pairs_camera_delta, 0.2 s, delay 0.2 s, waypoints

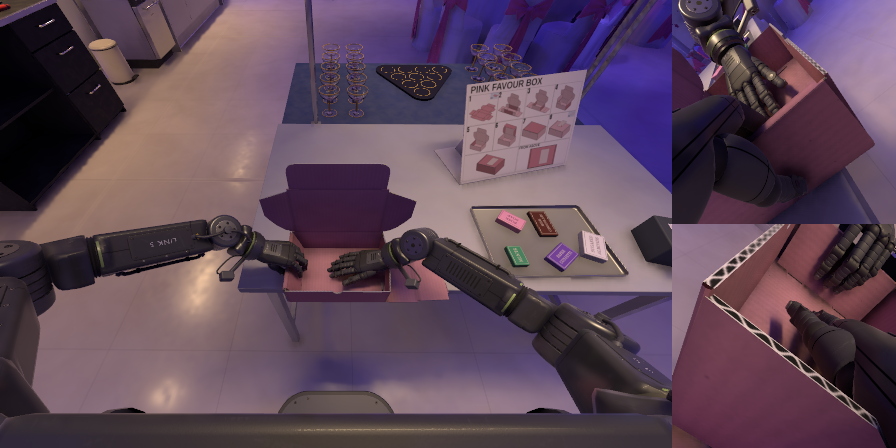R 69 152 700, -10 65 75, -99 -15 0, 25, tips 47 87 63, 22 120 81, 4 129 85, -15 122 82, -33 103 72. L -112 124 664, 17 60 78, -99 11 13, 22, tips 13 -28 105, 18 -61 108, 2 -64 107, -15 -61 106, -24 -58 92. Base. Head 0 53. Camera 1415, 0 -60 -80

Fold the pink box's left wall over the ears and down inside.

R: position x=+3 y=+7 z=+9 rotation rx=-1.9 ry=+1.4 rz=-1.2 grip=-15 thumb thumb_x=+1 thumb_y=+0 thumb_z=+0 index index_x=+0 index_y=+1 index_z=-1 middle middle_x=-3 middle_y=-24 middle_z=+19 ring ring_x=+0 ring_y=-2 ring_z=+2 | L: position x=-7 y=-3 z=+0 rotation rx=+0.0 ry=-0.9 rz=-0.4 grip=-17 thumb thumb_x=+1 thumb_y=-15 thumb_z=-4 index index_x=-1 index_y=+6 index_z=-1 middle middle_x=+0 middle_y=+0 middle_z=+0 ring ring_x=+1 ring_y=+6 ring_z=-1 little little_x=+1 little_y=+8 little_z=-1 | base forward=-1 left=+0 turn_left=+0.0
